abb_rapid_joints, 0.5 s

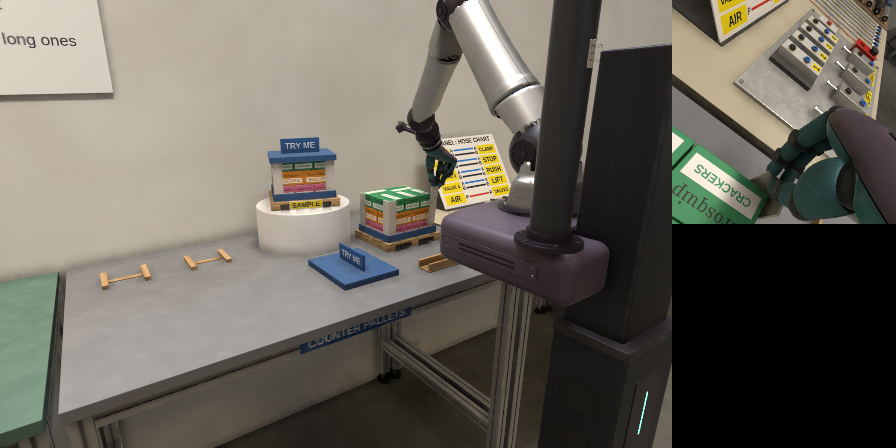R joints 4 40 -16 93 -38 37 99, 566 -231 1002, 7 3 -100, 10 -99 -3, 0, tips 15 40 124, 23 55 125, 6 53 125, -10 43 56, -22 42 51. Torso joints 758. Base. Camera -390 695 1275, 82 -48 -29, -51 -86 -3
MoveAbsJ [3.8,39.8,-15.9,93.4,-37.6,36.7,99.3], vmax, fine, tool0;
g_MoveTo 0.0;
Set_thumb [14.8,40.3,124.4];
Set_index [23.3,54.7,125.1];
Set_middle [6.0,53.0,125.4];
Set_ring [-10.1,43.3,55.6];
Set_little [-21.8,41.6,50.9];
Set_torso [757.6];
Set_base [0.0,0.0,0.0];

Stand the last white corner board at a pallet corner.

MoveAbsJ [3.5,40.4,-16.1,93.4,-37.7,36.2,99.9], vmax, fine, tool0;
g_MoveTo 0.1;
Set_thumb [15.1,51.4,120.4];
Set_index [22.2,49.0,123.3];
Set_middle [5.4,47.2,122.6];
Set_ring [-10.2,43.6,55.4];
Set_little [-21.4,41.6,50.9];
Set_base [0.0,-0.2,0.0];
